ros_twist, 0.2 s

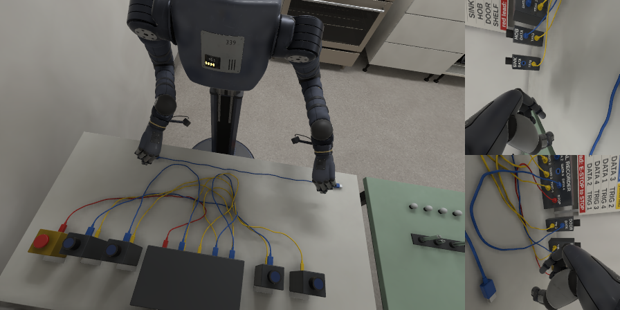R 340 -251 89, 20 -61 -77, 95 31 0, 15, tips 15 26 124, 15 68 125, 6 43 74, -10 41 65, -21 40 59. L 341 444 89, 20 61 -77, -95 31 0, 14, tips 15 -26 125, 16 -68 125, 7 -43 74, -9 -40 66, -21 -39 60. Base. Camera 698 86 850, -49 -1 -87, -14 99 7

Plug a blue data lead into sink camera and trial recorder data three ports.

right_twist: {linear: {x: -0.104, y: 0.036, z: -0.069}, angular: {x: 0.00, y: 0.00, z: -0.66}}
right_gripper: {position: 0.015}
right_thumb: {thumb_x: 0.000, thumb_y: 0.000, thumb_z: 0.000}
right_index: {index_x: 0.000, index_y: 0.000, index_z: 0.000}
right_middle: {middle_x: 0.000, middle_y: 0.000, middle_z: 0.000}
right_ring: {ring_x: 0.000, ring_y: 0.000, ring_z: 0.000}
right_little: {little_x: 0.000, little_y: 0.000, little_z: 0.000}
left_twist: {linear: {x: -0.107, y: 0.161, z: -0.070}, angular: {x: -0.01, y: 0.01, z: 0.66}}
left_gripper: {position: 0.015}
left_thumb: {thumb_x: 0.000, thumb_y: 0.000, thumb_z: 0.000}
left_index: {index_x: 0.000, index_y: 0.000, index_z: 0.000}
left_middle: {middle_x: 0.000, middle_y: 0.000, middle_z: 0.000}
left_ring: {ring_x: 0.000, ring_y: 0.000, ring_z: 0.000}
left_little: {little_x: 0.000, little_y: 0.000, little_z: 0.000}
cmd_vel: {linear: {x: 0.000, y: 0.000}, angular: {z: 0.00}}
